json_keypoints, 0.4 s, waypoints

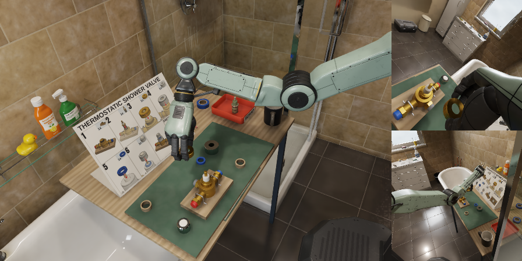R 721 256 995, 1 0 -100, -9 100 0, 41, tips 19 27 149, 31 88 150, 8 88 150, -14 51 68. Camera 342 872 1691, 36 -67 -65, -91 -41 -9
{"arm": {"points": [720.3, 255.6, 1115.0, 724.0, 225.5, 994.9, 718.6, 286.7, 995.1], "thumb": [19.3, 27.0, 148.6], "index": [30.5, 87.5, 150.3], "middle": [7.7, 87.5, 149.5], "ring": [-13.6, 50.8, 67.5]}}

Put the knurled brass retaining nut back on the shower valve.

{"arm": {"points": [653.6, 284.9, 1109.2, 663.3, 263.2, 989.3, 644.1, 306.1, 989.2], "thumb": [21.0, 43.0, 145.4], "index": [29.7, 79.6, 149.0], "middle": [7.4, 79.2, 147.5], "ring": [-13.6, 50.6, 67.9]}}
